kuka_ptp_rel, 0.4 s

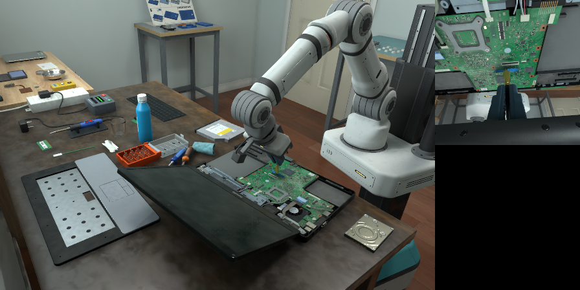R joints -17 40 80 -2 95 -3, 536 138 75, -54 -21 -82, 36 -93 0, 6. Torso joints 305. Base. Camera 1002 771 546, -36 -79 -49, -91 40 2

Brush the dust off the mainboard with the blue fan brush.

PTP_REL {A1 -0.21, A2 5.31, A3 -9.90, A4 0.10, A5 4.57, A6 0.02}
GRIP(0.1)
